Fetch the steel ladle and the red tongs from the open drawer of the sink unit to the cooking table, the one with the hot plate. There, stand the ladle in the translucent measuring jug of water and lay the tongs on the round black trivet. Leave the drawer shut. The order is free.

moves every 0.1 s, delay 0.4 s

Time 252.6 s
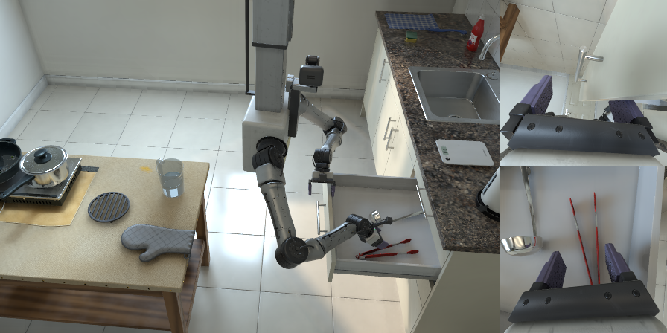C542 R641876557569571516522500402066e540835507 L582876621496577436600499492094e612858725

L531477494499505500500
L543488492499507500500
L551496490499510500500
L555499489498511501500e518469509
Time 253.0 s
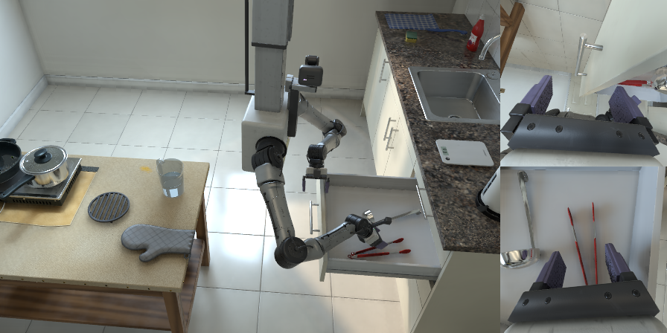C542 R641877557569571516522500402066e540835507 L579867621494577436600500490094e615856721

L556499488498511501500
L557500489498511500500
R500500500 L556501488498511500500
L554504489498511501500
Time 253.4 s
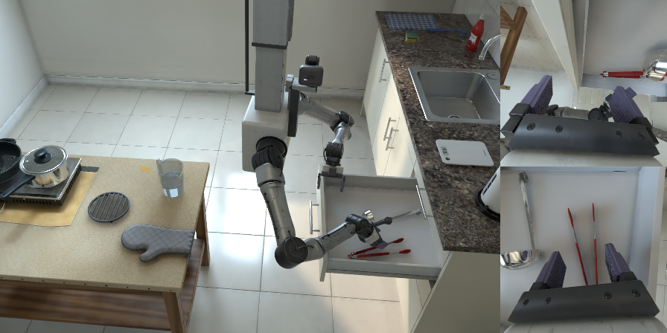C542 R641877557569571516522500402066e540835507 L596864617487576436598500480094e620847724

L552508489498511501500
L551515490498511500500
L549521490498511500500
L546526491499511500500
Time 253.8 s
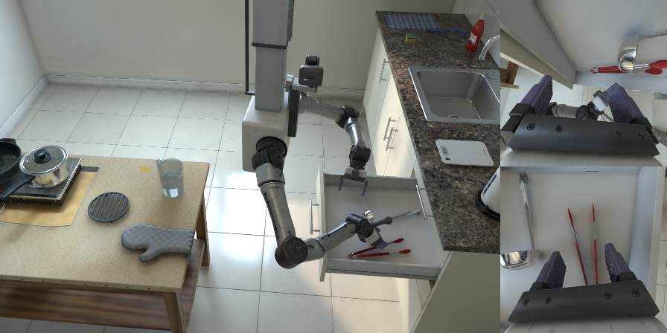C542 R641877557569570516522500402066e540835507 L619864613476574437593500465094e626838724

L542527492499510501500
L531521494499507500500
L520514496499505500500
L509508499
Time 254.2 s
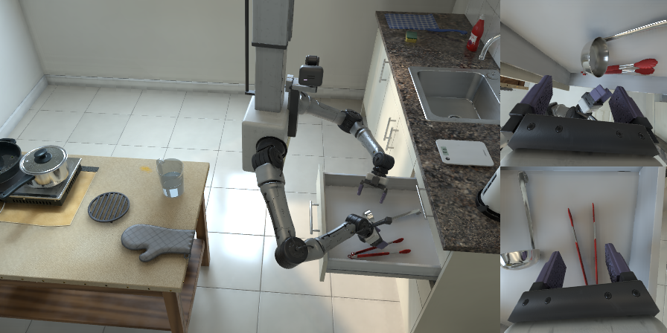C542 R641877557569571516522500402066e540835507 L641871609465572440587500450094e628837715

hold
hold
hold
R500508500 L503504499
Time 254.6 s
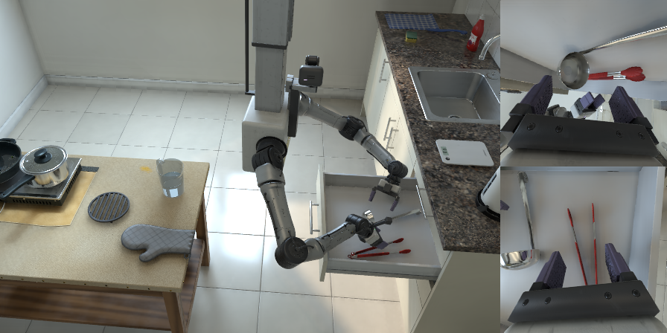C542 R641877557569571516522500402066e540835507 L652878606458570442581500442094e628838703

R501517500 L507509499
R501528500 L512518499
R501534500 L516524499
R501533501 L517527499
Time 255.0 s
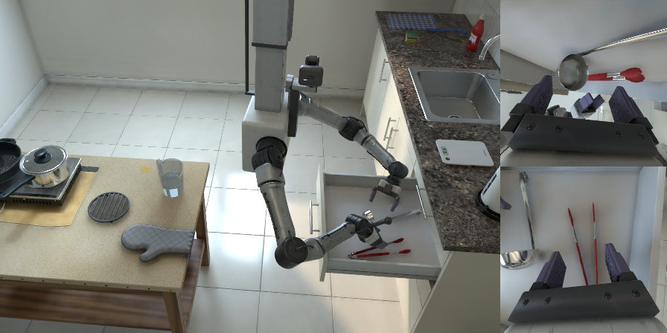C542 R641877557569570516522500402066e540835507 L652879607459570442581500442094e628839702

R501526500 L514525498500499499500
R500518500 L510521499
R499511500 L505517500
L502512500501500500500
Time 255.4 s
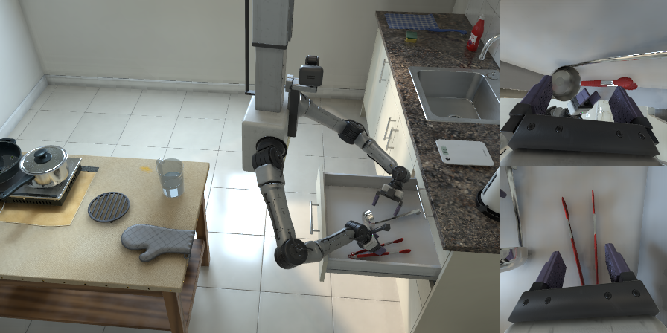C542 R642889557569571516522500403066e540840510 L658887606458570442581500442094e627840697

R500501500500500500460 L501508500501500500460
R500500500500500500460 L501503501500500500460
R501500500500500500460 L500501505500500500460
L498500510
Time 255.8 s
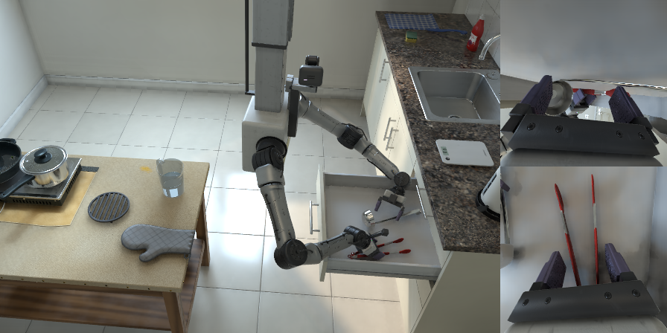C542 R642895557569571516522500402066e540843512 L661895606459571442582500442094e625841689

R500500501500500500460 L496500514500500500460
R499500500500500500460 L495500517500500500461
R499500500500500500460 L495500518
R500500500500500500490 L495500518
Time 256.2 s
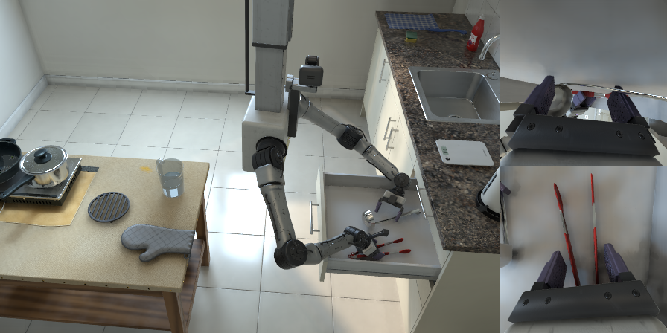C542 R642895557569571516522500402059e540843512 L661896607459571442582500442084e624842689

R501500500500500500490 L494500518
R501500500500500500490 L493500518
R500500500500500500494 L491500517
R500500500500500500494 L490500515
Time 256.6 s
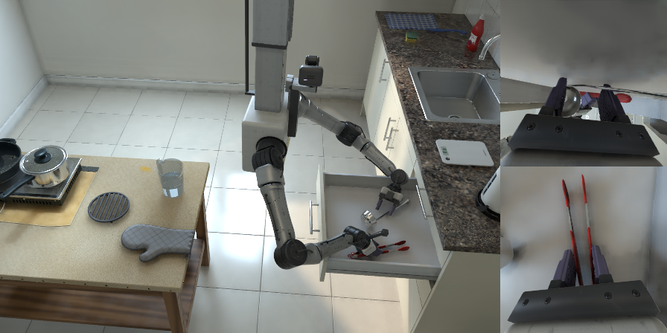C542 R642895557569571516522500403024e540843512 L659896614459571442582500442048e625844698

R500500501500500500490 L491500513
R500500501500500500492 L494500509
R500500500500500500494 L496500506
R500500500500500500494
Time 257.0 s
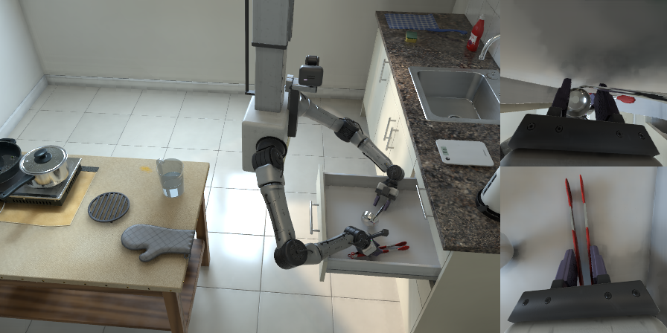C542 R642895557569571516522500402016e540843512 L656896622459571442582500442040e624845710

R500500500500500500492
R500500500500500500494
R500500500500500500494
R500500500500500500494
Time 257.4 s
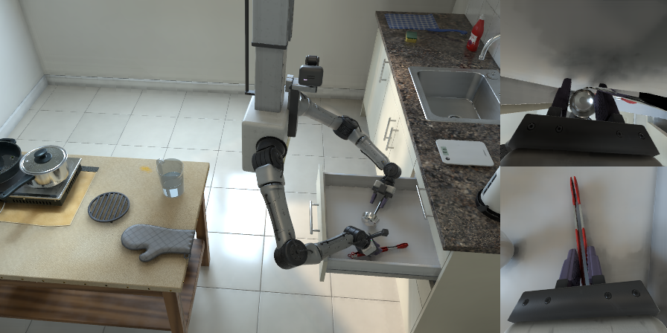C542 R642895557569571516522500402013e540843512 L654896624459571442582500442040e623846713

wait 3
L504500500500498500500
L507500501500496500500
L509500501500495500500
L509500501500495500500
L506500501
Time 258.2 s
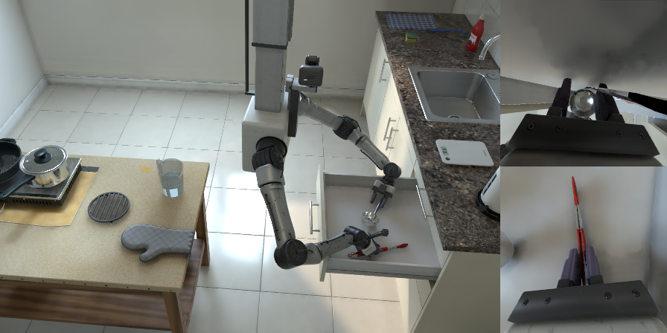C542 R642895557569571516522500402012e540843512 L654896624459571442582500442040e623846714

hold
hold
L500500500500500500460
hold
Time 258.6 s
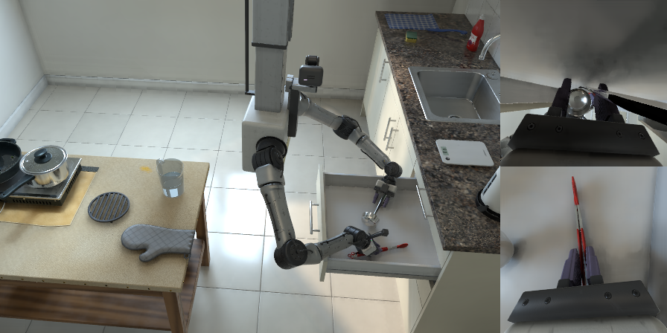C542 R642895557569571516522500402012e540843512 L657896625463571440585500448040e623846714

hold
hold
hold
hold
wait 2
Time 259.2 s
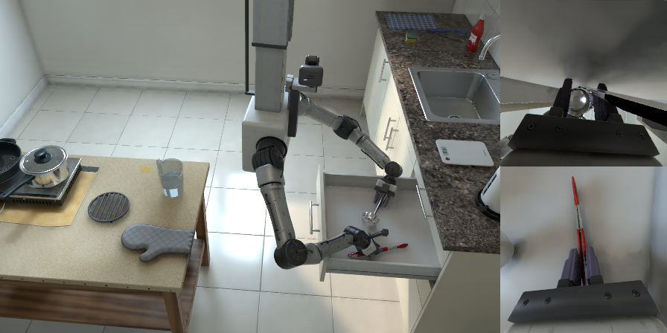C542 R642895557569571516522500402012e540843512 L658896625463571440585500448033e623846714

hold
hold
R500495500 L496496498
R500487500 L491490497
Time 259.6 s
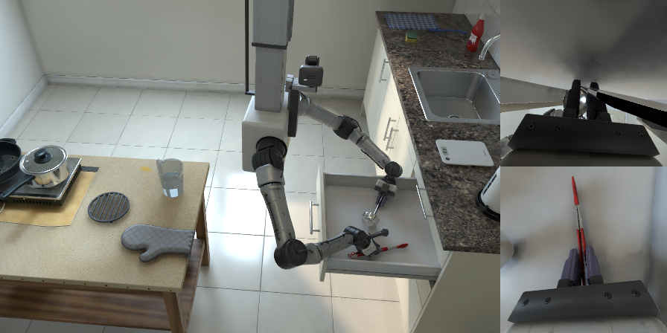C542 R642895557569571516522500402012e540843512 L658896625463571440585500448014e623846714

R500475500 L484480497501499499500
R500465501500499500500 L479472499503499498500
R500459508500498500500 L475464506508497495500
R498457515500497500500 L473460514513496493500
R496457525500496500500 L472456518514495493500
R495457531500495500500 L470456518514496494500
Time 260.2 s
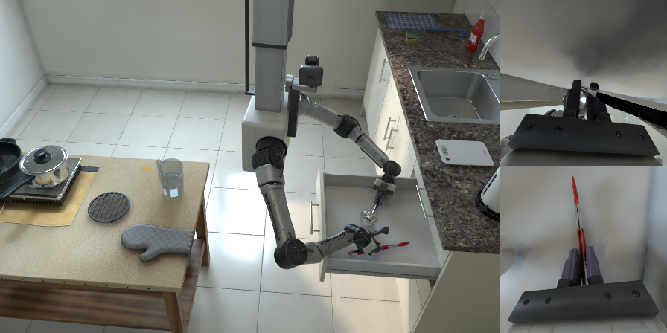C542 R642889557569571516522500402012e540839509 L653891624465572441586500449014e624843719

R495457533500494500500 L468458514511497495500
R495458533500494500500 L465460508506498497500
R495459532500494499500 L461462502500500500500
R495463530500495499500 L457463497495502503500
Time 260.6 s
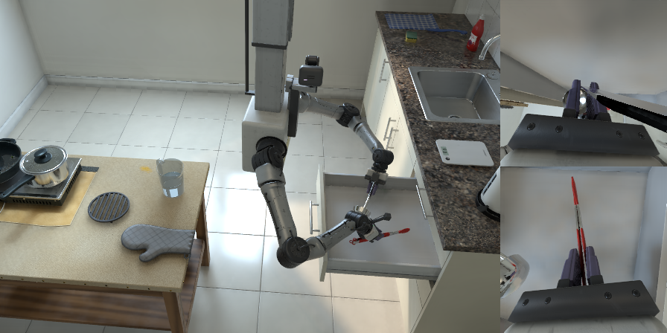C542 R641873563568571518526500403012e542835508 L643877628474583451588500453014e627834728

R496472522501496500500 L453466491491503506500
R497482514501497500500 L452467487487504508500
R499491506 L452469485486504509500
L456471486486504508500
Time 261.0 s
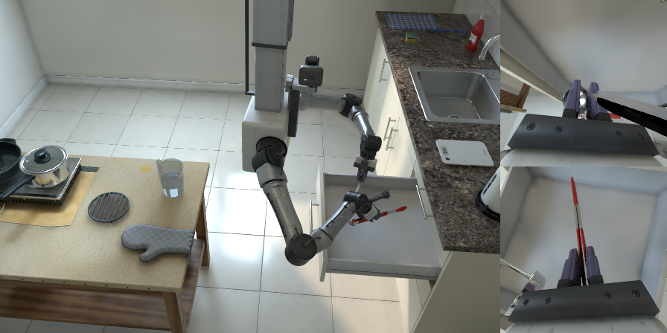C542 R638856577567571523534500406012e549831509 L629860632481589459590499456014e629825732

L466478489489503506500
L478485493493502505500
L490492497496501503500
L497497499
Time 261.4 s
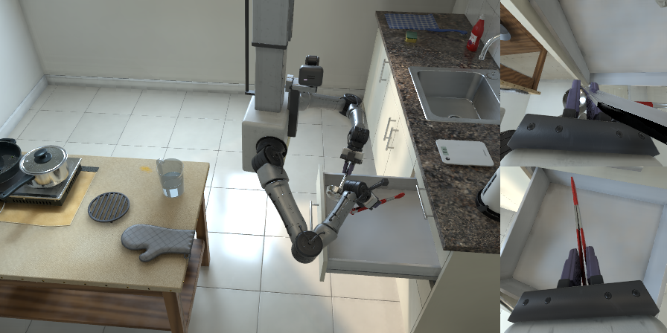C542 R637847583566571527538500407012e554830510 L607845627469578445588500452014e629826732

L500500500
hold
hold
R500497500e500499501 L501497500e501494501
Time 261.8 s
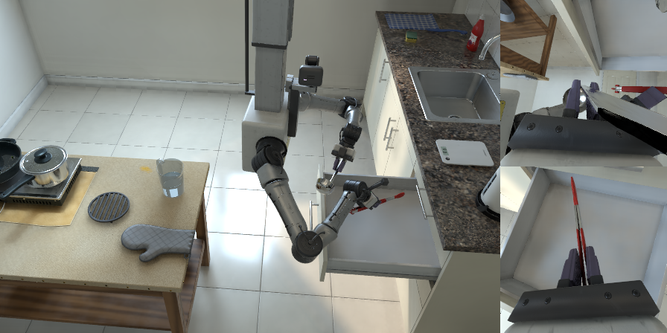C542 R637847583566571527538500407012e554830510 L599840625464571439586500449014e629828731

R500492500e500494501 L501492500e501489501
R500486500e500487501 L501486500e500485500
R500481500e500481500 L500481500e500482500
R500476499e501478500 L500476499e501478499
R500475499e501478500 L500475500e501478499
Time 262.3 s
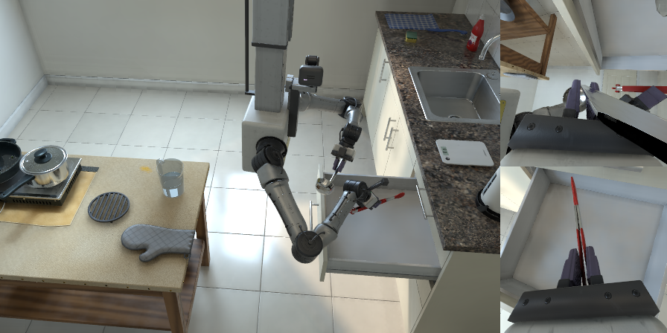C542 R637847583566571527538500407012e554829510 L599840624464571439586500449014e629827731

R501477500e501480500 L500477500e500480500
R500479500e501480501 L500479500e500481500
R500481500e500481501 L500481500e499482500
R500480500e500480500 L500480500e499480500
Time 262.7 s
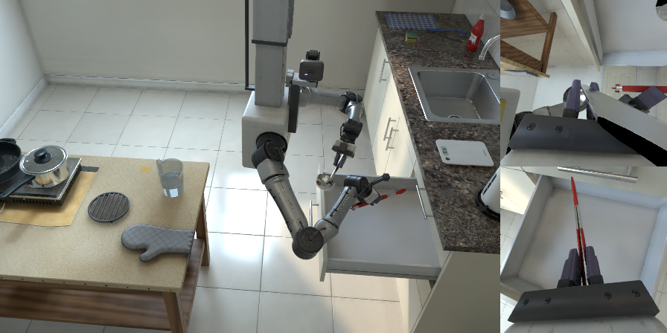C542 R637840583566571527538500407012e554823510 L599832624464571439586500449014e629820730

R500480500e500480501 L500480500e499480500
R500478500e500478500 L500479500e500479500
R500479500e500479500 L500479500e500480500
R500480500e500480500 L500480500e500481500
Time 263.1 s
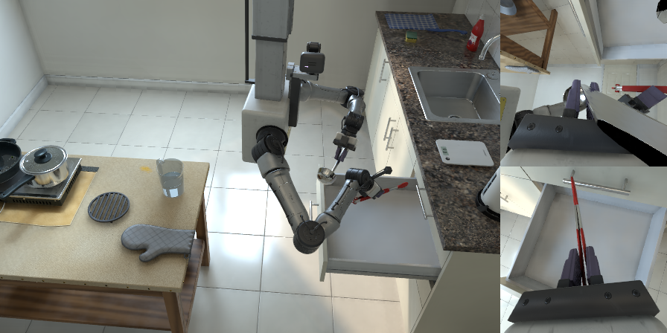C542 R637831583566571527538500407012e554814510 L599823624464571439586500449014e629811730

R500481500e500481501 L500481500e499481500
R500479500e500479501 L500480500e499480500
R500478500e500478500 L500478500e499479500
R500477500e501477500 L501477500e500478500
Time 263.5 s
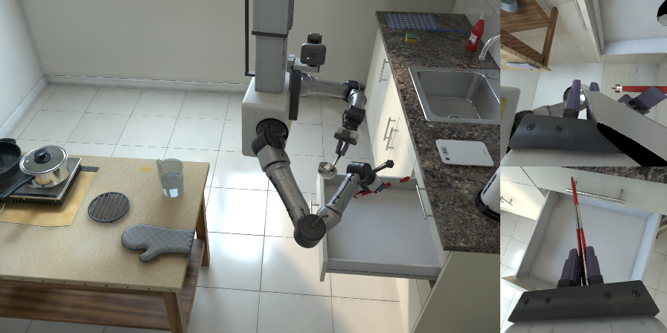C542 R637822583566571527538500407012e555806510 L599815624464571439586500449014e629803730

R500479499e501479500 L500478500e500479500
R500481499e500481500 L500481500e500481500
R500482500e500482501 L500482500e499483500
R500481500e500481501 L500481500e499481500
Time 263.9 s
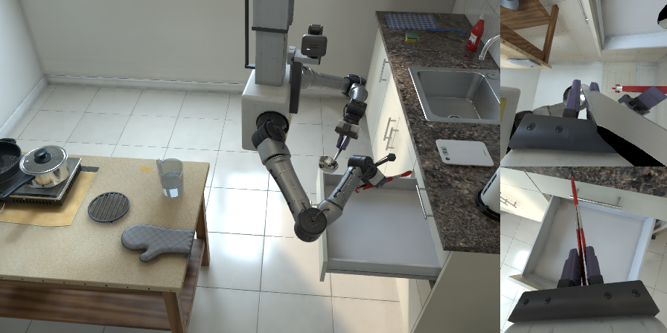C542 R637814583566571527538500407012e554797510 L599806625464571439586500449014e629794730

R501480500e500480501 L500480500e499480500
R501482500e500480501 L500482500e499481501
R500486500e499483501 L500487500e498485501
R499493500 L500493500
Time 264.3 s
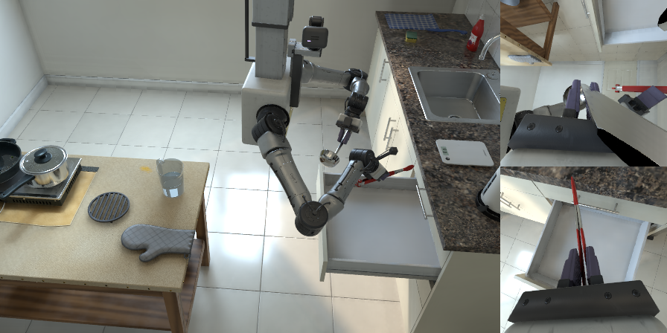C542 R637805583566571527538500407012e554787510 L599797624464571439586500449014e629784730

hold
hold
hold
hold
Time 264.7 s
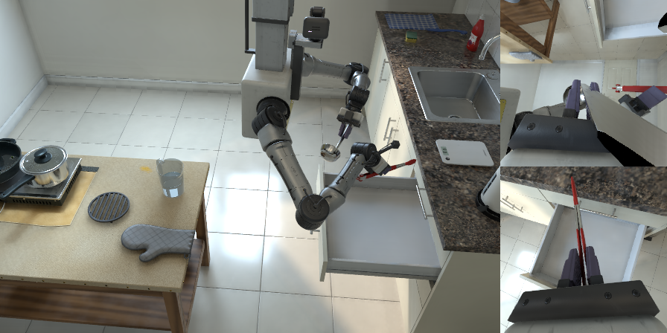C542 R637799583566571527538500407012e554781510 L599791624464571439586500449014e629779731

hold
B500500499
B500500495
B500500490
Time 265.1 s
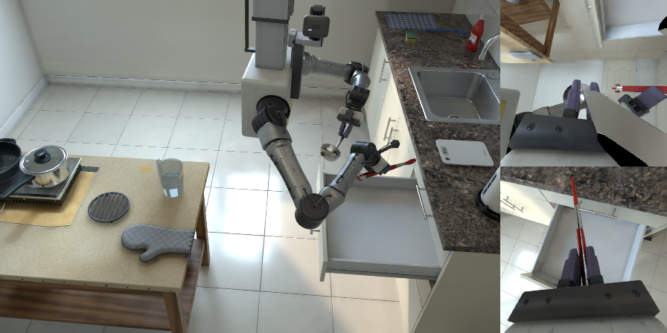C542 R637798583566571527538500407012e554781510 L599791625464571439586500449014e629778731

B499500485
B499500480
B500500475
B500500470
B500500466
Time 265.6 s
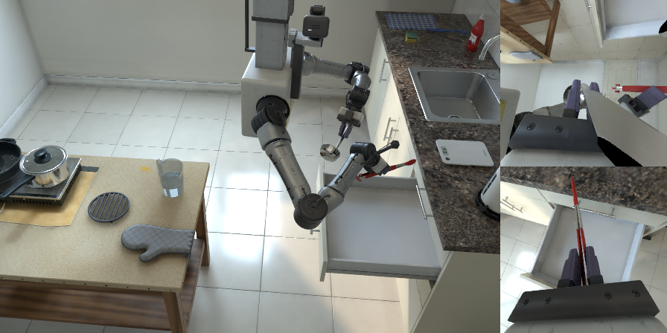C542 R636798582566571526536500407012e552781509 L598790624463571440586500448014e630778729

B499500461
L500500500 B499500456
B499500451
B500500448
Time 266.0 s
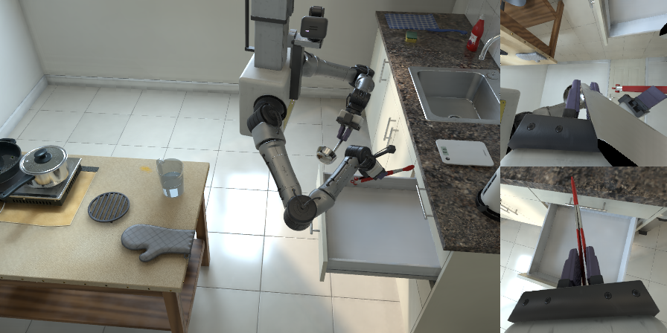C542 R630798573568570521529500404012e539781507 L596790617459571443581500442014e637778719

B500500444
B499499439
B499499436
B499500432
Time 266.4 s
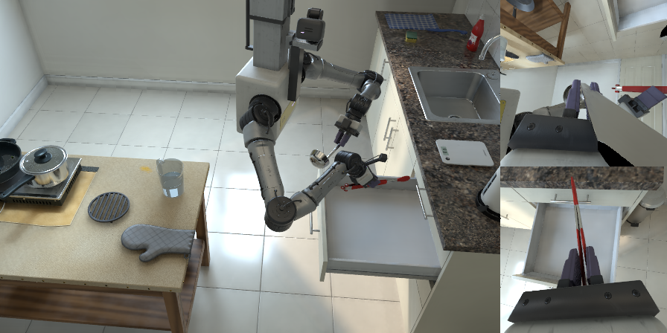C542 R620798561570571513518500402012e524781506 L592791610453571448574500433014e643778707

B499500429
B499499425
B499499423
B499499420
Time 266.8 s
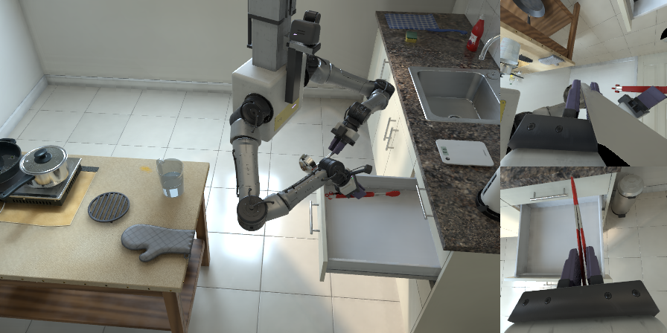C542 R601798544571571499498500400012e493781509 L582791596443571458560500420014e652778679

B499499418
B499499415
B499499413
B499498413
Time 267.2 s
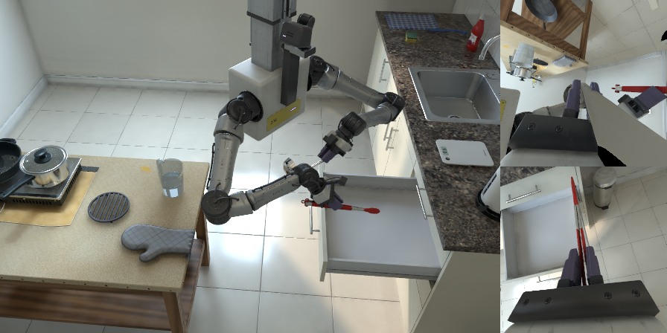C542 R579798531569571486480500402012e470781516 L571791586436571469544500410014e654778658

B498498411
B498498410
B499498409
B500498409
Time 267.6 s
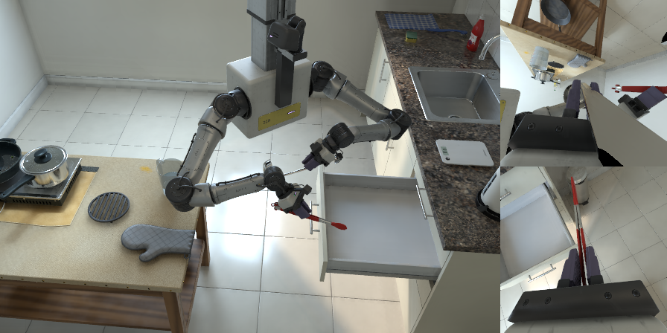C542 R544798519563571468454500411012e431781537 L551791575431571488518500402014e650778617

B500498408
B499498409
B499498409
B500498410
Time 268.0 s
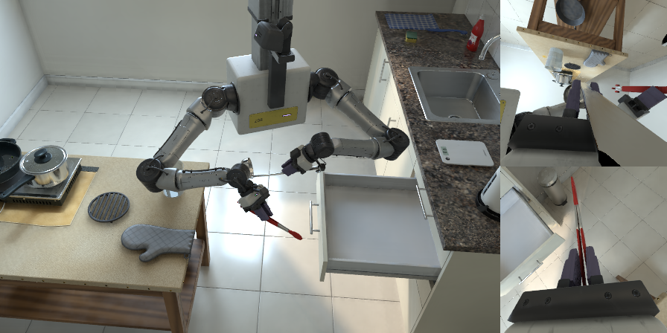C542 R513798518554571454435500424012e410781557 L532791570430571504495500400014e640778593

B500498411
B500498411
B500498412
B500499415
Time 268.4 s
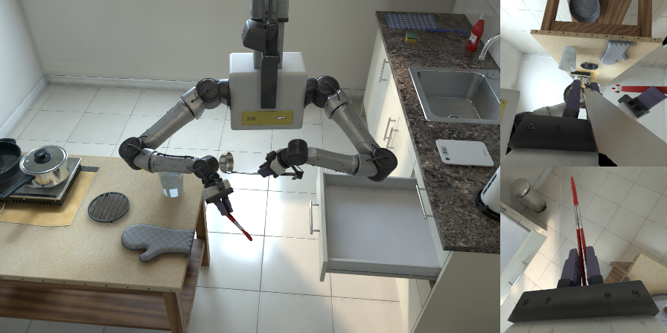C542 R478798524540571442418500443012e388781589 L510791570433571522469500405014e620778563

B500499417
B500499419
B500498422
B501498424
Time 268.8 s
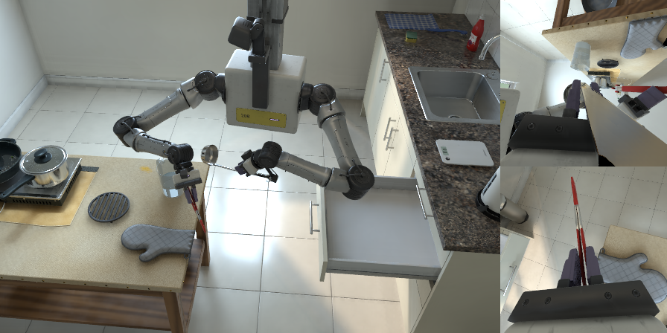C542 R443798540522571433405500469012e375781632 L487791575442571540443500418014e587778536

B501499427
B500499430
B500499434
B501499438
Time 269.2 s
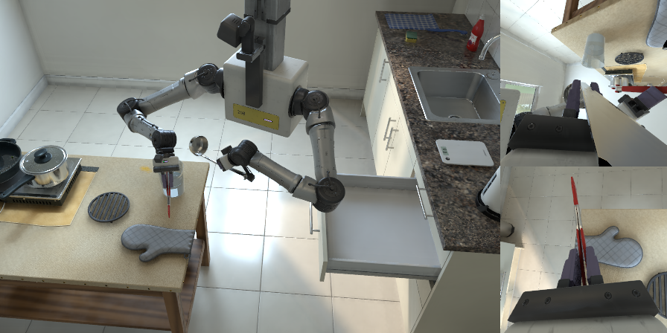C542 R422798558508571430401500489012e373781657 L472791583451571551428500431014e566778525

B501500442
B500500446
B500499450
B500499454
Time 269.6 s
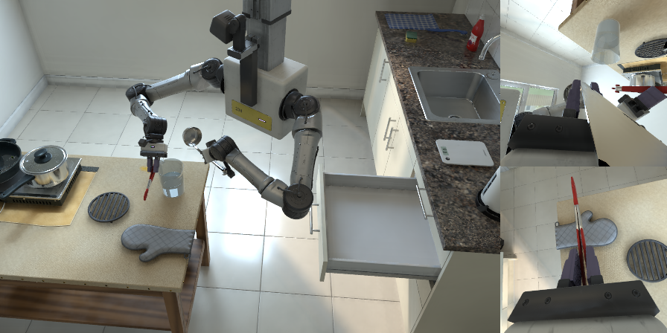C542 R403798582492571430401500511012e379781692 L457791595464571561414500449014e533778517

B501500459
B501500463
B500500468
B500500473
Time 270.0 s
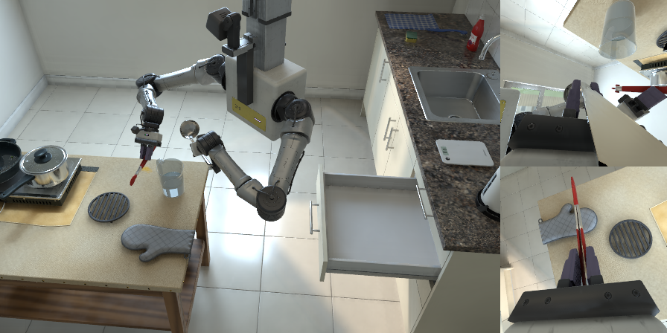C542 R395798597483571431403500525012e384781708 L450791603473571565408500461014e517778516

B500500478
B500499483
B500500488
B500500493
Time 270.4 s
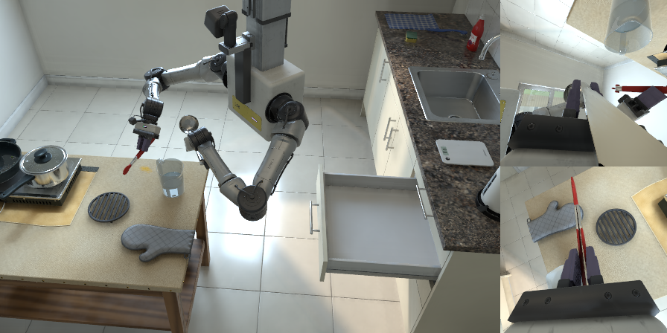C542 R389798611475570434406500535012e391781721 L445791610480571567404500471014e503778517

hold
hold
hold
R496504498 L499498500498502500500
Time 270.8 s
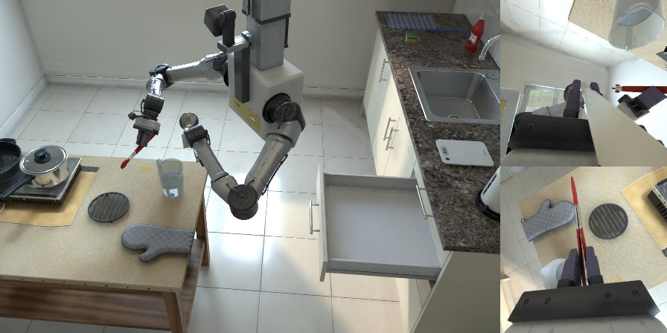C542 R387798618472571435408500540012e395781728 L443791615483571569403500476014e496778518

R490511495500501500500 L497497502495505499500
R481522492500503500500 L494494504491509498500
R474530488500504500500 L491492505487512498500
R469536485500505500500 L490490505484515499500
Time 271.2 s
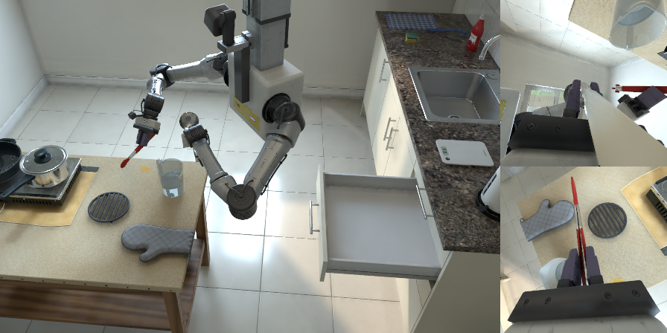C542 R387798618471571435409500541012e395781729 L443791615484571569403500476014e495778518

R467538484500505501500 L489489505482516500500
R467540484500505501500 L489489505482517501500
R468539484500505500500 L489489505482516501500
R469538482499505500500 L488489505483516502500
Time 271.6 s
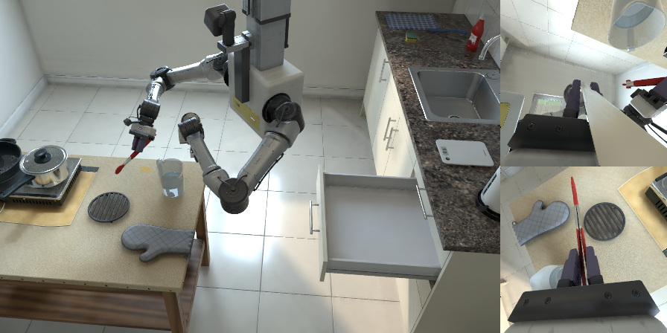C542 R379808614469571436410501544012e396786724 L440788617495581558400500491014e482769523

R471538480499505501500 L487488505483516504500
R473538478500504501500 L487488505483516505500
R475536476500504500500 L487488505483516506500
R476534474500505500500 L486488505483517507500
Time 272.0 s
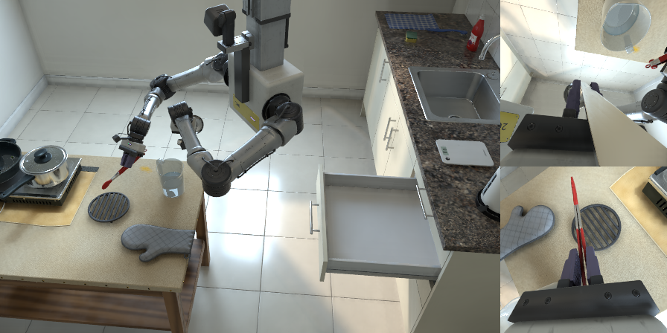C542 R365824607465571439414501550012e397793715 L436784618505594535401500515014e469756533

R478534474500505500500 L486488505484517508500
R483532477500504501500 L485489503484516509500
R486528482500503501500e509511468 L485491502485516510500
R491522489 L484494500486516511500e496466518
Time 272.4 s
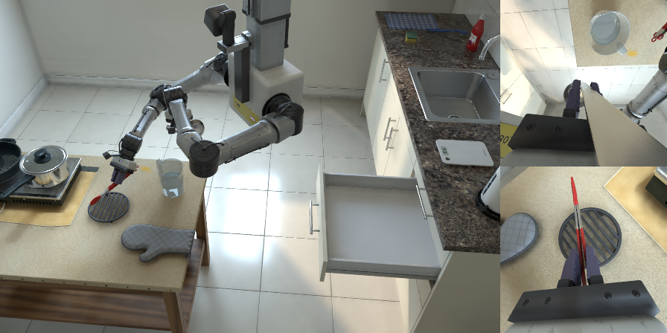C542 R354840598461571441417501555012e398798700 L430779621504600509407500538014e460744543

R496517495500501500500 L483497498486516511500e499465515
R499510499 L482500495487517512500
R500507500 L482503495488517513500
L482504493488517514500
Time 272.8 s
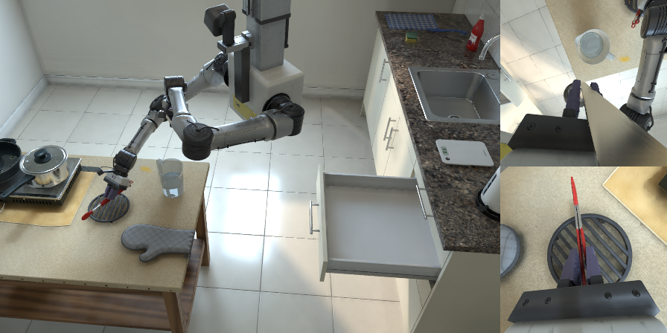C542 R348851590458571443419500559012e400802689 L425776621492599489417500556014e456736550

L481505492489516514500
L481505492490516514500
L483504493492514513500
L488503496495511510500
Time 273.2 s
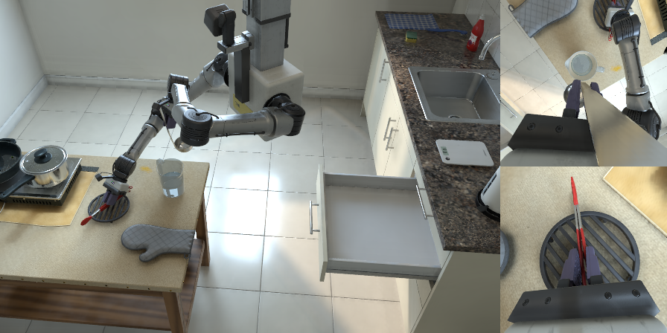C542 R347857589458571444420500560012e402803686 L418776620471592474433499574014e456726554

L492502498497507507500
L496501499
L499500499499501501500
hold
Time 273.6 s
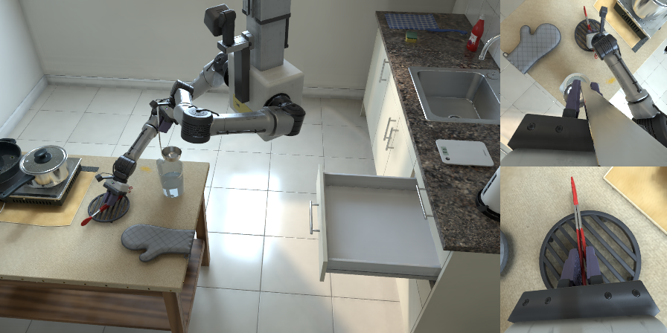C542 R347857588458571443420500560012e402804685 L409778617445578471453500588014e457724553

L500499500
hold
hold
R499500500500500500540
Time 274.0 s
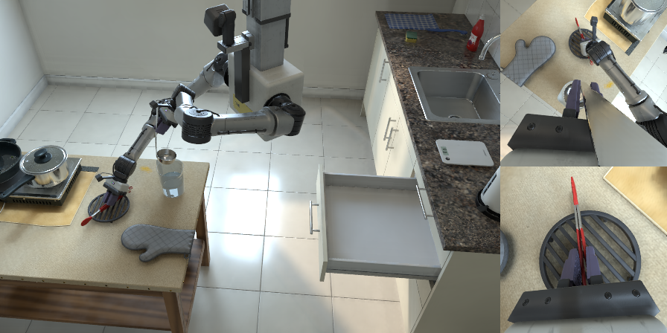C542 R347857588458571444420500560012e402804685 L408778616440575472457500590014e458724553

R500500500500500500540
R500500500500500500540
R500500500500500500540
R499500500500500500540
R500499500500500500533
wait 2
